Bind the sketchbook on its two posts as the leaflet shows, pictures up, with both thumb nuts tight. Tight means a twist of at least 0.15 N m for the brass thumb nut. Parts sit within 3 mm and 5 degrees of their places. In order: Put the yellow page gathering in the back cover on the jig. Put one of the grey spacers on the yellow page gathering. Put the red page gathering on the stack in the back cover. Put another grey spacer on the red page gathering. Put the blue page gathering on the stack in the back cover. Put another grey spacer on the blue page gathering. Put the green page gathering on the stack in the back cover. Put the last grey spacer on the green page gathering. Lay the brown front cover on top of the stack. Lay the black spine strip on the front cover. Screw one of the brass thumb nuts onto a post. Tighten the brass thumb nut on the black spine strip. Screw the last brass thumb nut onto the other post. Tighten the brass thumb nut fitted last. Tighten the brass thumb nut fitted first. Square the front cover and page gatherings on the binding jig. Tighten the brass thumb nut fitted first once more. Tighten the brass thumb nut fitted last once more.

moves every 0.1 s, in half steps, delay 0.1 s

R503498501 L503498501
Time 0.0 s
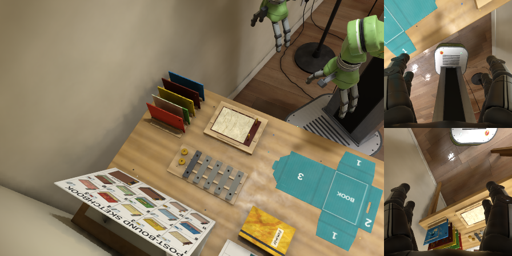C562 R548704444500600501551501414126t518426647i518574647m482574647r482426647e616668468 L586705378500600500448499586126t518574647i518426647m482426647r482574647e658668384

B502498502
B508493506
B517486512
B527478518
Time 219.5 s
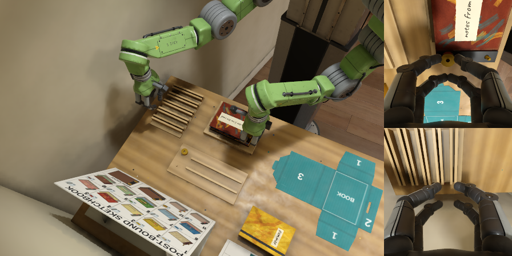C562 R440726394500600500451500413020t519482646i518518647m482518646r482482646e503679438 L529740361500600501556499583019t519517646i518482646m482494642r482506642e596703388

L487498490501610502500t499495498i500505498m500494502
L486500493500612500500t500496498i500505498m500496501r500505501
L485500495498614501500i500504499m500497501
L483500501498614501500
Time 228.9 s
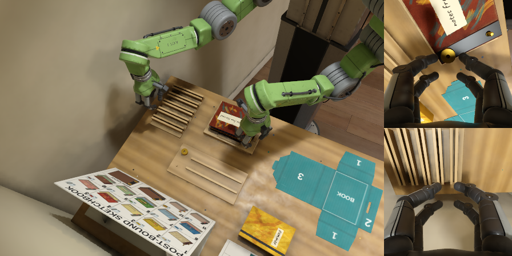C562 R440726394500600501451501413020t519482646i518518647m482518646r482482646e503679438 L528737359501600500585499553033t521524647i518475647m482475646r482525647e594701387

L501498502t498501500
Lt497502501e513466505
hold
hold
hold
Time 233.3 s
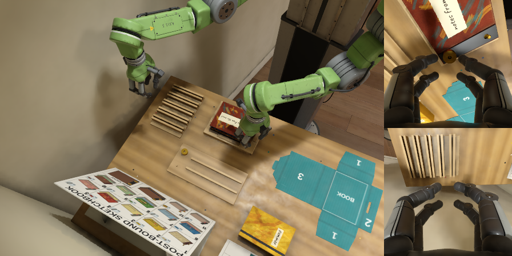C562 R440706394500600501451501413020t519482646i518518647m482518646r482482646e502661438 L528738359501600501585499552034t518525647i518475647m482475646r482525647e597691389

R503488501e499492498 Le500494500
Re499494498 Le500496500
R502494499e499496498 Le500496500
R502494499e499494498 Le500496500
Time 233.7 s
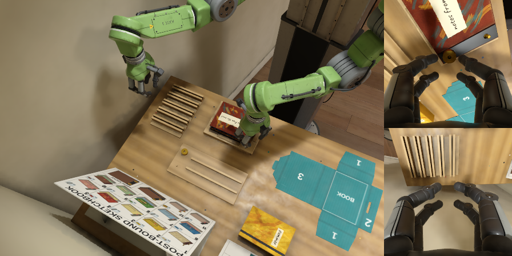C562 R440705394500600501451501413020t519482646i518518647m482518646r482482646e502659438 L528737359501600501585499552034t518525647i518475647m482475646r482525647e597690389

R503492501e500494500 Le500496500
R503494501e500496500 Le500496500
R503496501e500498500 Le500496500
R503494501 Le500488500
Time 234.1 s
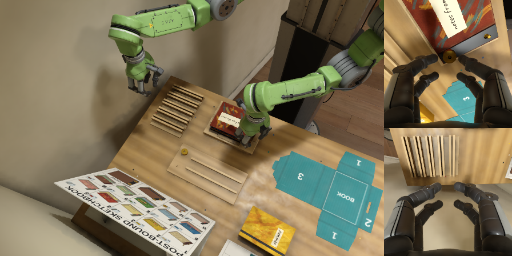C562 R440704394500600501451501413020t519482646i518518647m482518646r482482646e502658438 L528737359501600501585499552034t518525647i518475647m482475646r482525647e597689389

R503490501 L501496502
R501490502
L503500501
hold
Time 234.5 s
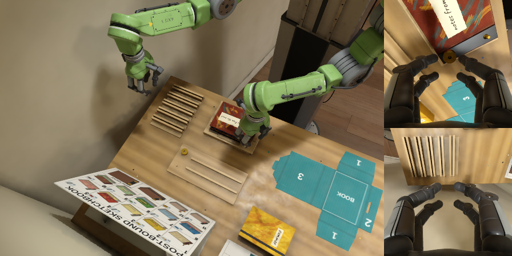C562 R440703394500600501451501413020t519482646i518518647m482518646r482482646e502657438 L528737359501600501585499552034t518525647i518475647m482475646r482525647e597688389

hold
L503504501
L504508500
L504508500
L504508500
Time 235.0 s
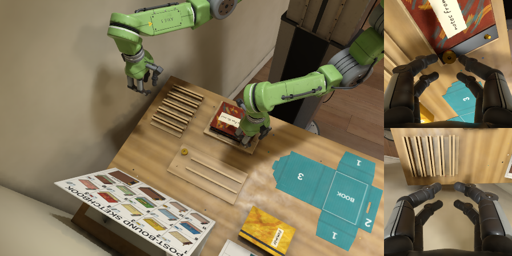C562 R440703394500600501451501413020t519482646i518518647m482518646r482482646e502657438 L528738359501600501585499552034t518525647i518475647m482475646r482525647e598688389

hold
hold
hold
Lt500494500i500505500m500505500r500495500
hold
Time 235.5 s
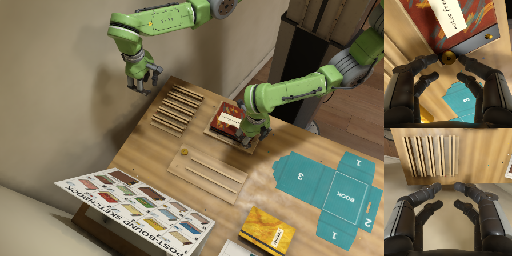C562 R440703394500600501451501413020t519482646i518518647m482518646r482482646e502657438 L528739359501600501585499552034t518525647i518475647m482475646r482525647e598688389

Lt500494500i500505500m500505500r500495500
Lt500499500i500505500m500505500r500496500
Lt500495498i500506498m500505498r500495498
Lt500490496i500512495m500511495r500488495
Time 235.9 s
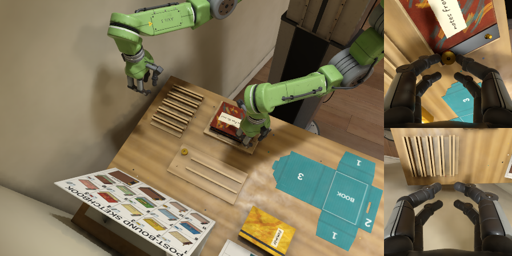C562 R440703394500600501451501413020t519482646i518518647m482518646r482482646e502657438 L528739359501600501585499552023t518520647i518481647m482481646r482519647e598688389

L500500500500510500500t500489495i500513494m500512495r500488495
L500498500500528500500t500488495i500515494m500511496r500489496
L495498498500554500500t500487495i500516493m500507497r500493497
L492498497500576500500t500486495i500518493m500506498r500494498
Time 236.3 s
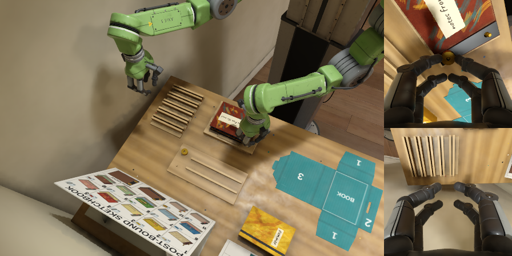C562 R440703394500600501451501413020t519482646i518518647m482518646r482482646e502657438 L528739359501600501589499545019t518518646i518483646m482493642r482507642e598688389

L488498498500592500500t500487496i500516494m500504499r500496499
L487498501500596500500t500488496m500503499r500497499
L487498505501598502500t500490497i500513496m500501500r500499500
L488498507501598502500t500492497i500510497m500498501r500501501
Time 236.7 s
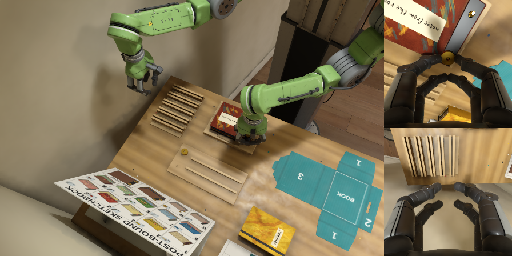C562 R440703394500600501451501413020t519482646i518518647m482518646r482482646e502657438 L526739359501600500599499487018t518517646i518482646m482493642r482506642e596687388

L489498509500598500500t500494498i500508498m500496502r500504502
L489500511500598500500t500496498i500506498m500494502r500505502
L492500512500598500500t500497499i500505499m500494502r500506502
L495500513500596500500t500497499i500503499m500495502r500506502
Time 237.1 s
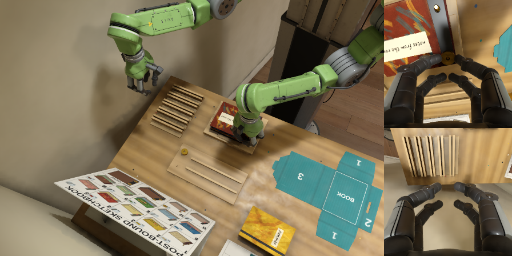C562 R440703394500600501451501413020t519482646i518518647m482518646r482482646e502657438 L523739360501600500568499427020t518518647i518482646m482490644r482510644e594685388

L495500515500596500500t500496499i500506498m500499501r500502501
L498500516500598500500t500494498i500509497m500502499r500498499
L502500514500598500500m500504498r500496498
L504498516500598500500m500503499
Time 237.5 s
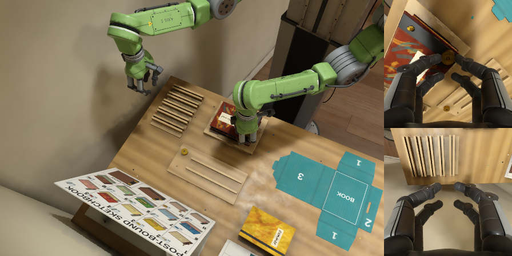C562 R440703394500600501451501413020t519482646i518518647m482518646r482482646e502657438 L521740363501600499506499400020t518518647i518482646m482487645r482513645e594684388

L506498515500596500500m500501500
L508498514500598500500i500509497
L510498513500598500500
L514498512500598500500
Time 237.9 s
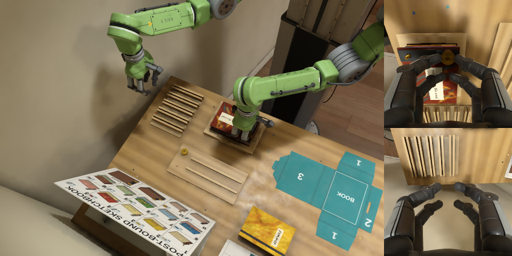C562 R440703394500600501451501413020t519482646i518518647m482518646r482482646e502657438 L522739365500600499442499419020t518517647i518481646m482489644r482510643e595682389

Re499502498 L515498509502596499500i500508498r500501501e515484505
L516498506502596499500m500499500
L519498505500598500500i500507498
L520498502501598502500t500495498r500501500
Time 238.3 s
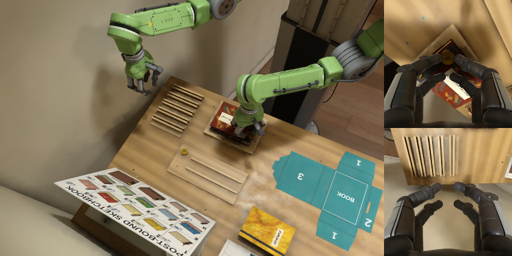C562 R440702394500600501451501413020t519482646i518518647m482518646r482482646e502657438 L524739367500600499403500474020t518517647i518481647m482489644r482511644e598680390

L519498499500598500500t500496499i500507498m500499501
L517500495500596500500
L514500492500598500500t500496499
L511500491500598500500
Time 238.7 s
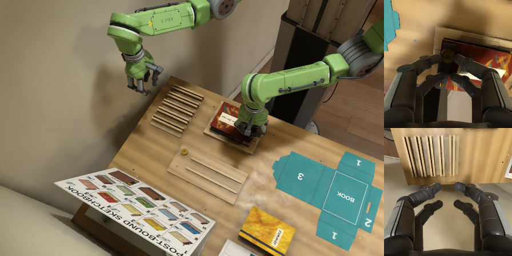C562 R440703395500600501451501413020t519482646i518518647m482518646r482482646e502657438 L528739367500600500409500541020t518517647i518482647m482487645r482512644e601678391

L511500491500598500500t500497499i500506498m500499500r500501501
L509500490500598500500t500498499i500505498m500498500r500502501
L506500489500598500500i500504498r500503501
L503498486500598500500
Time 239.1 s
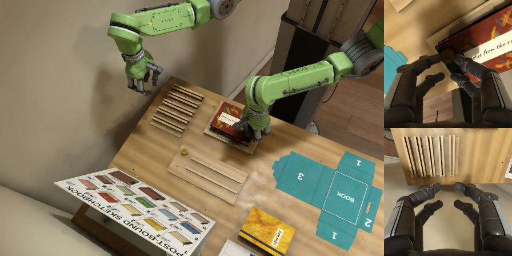C562 R440703394500600501451501413020t519482646i518518647m482518646r482482646e502657438 L530740365500600500456500590020t519517646i518481646m482486645r482513645e603675391

L498498486500588500500t500498500i501508498m500501500r500499500
L498500490500568500500t500495499i501514496m500506498r500494498
L498500496500544500500t500493498i501515495m500507497r500492497
L500498500500522500500t499494498i501511496m500504498r500495498
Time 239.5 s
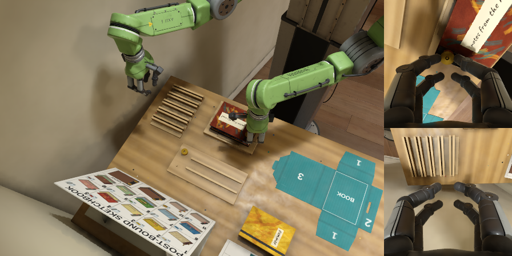C562 R440703394500600501451501413020t519482646i518518647m482518646r482482646e502657438 L530740363500600500514499599019t519516646i518481646m482487645r482513645e602674391

Lt499496499i501509498m500499501r500501501
Lt500498499i501507498m500495502r500505502
Lt500499499i501505498m500494502r500506502
Li500503499m500499500r500501500
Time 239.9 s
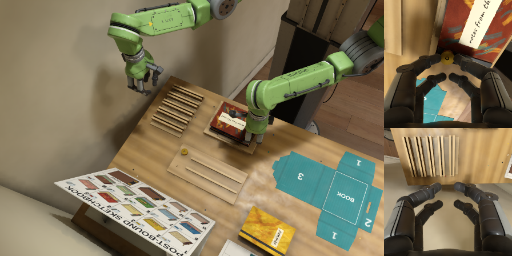C562 R440702394500600501451501413020t519482646i518518647m482518646r482482646e502657438 L530739362500600500524499597020t518516647i518481647m482489644r482510644e602673391

Lt500499500i500501500m500503499r500496499
Lt500501500i500499500r500497498
Lt500502500i500499500m500501499r500499499
Lt500503500i500499500m500498500r500502500
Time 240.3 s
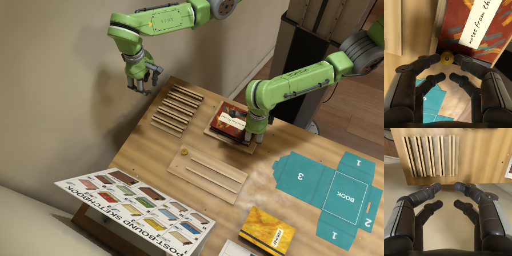C562 R440703394500600501451501413020t519482646i518518647m482518646r482482646e502657438 L530739362500600500524499597022t519517646i518479647m482489644r482510644e602673391

Lt500503500i500498499m500497500r500503500
Lt500506500i500494499m500490501r500511501
Li500494500m500490502r500512502
Li500497500m500491502
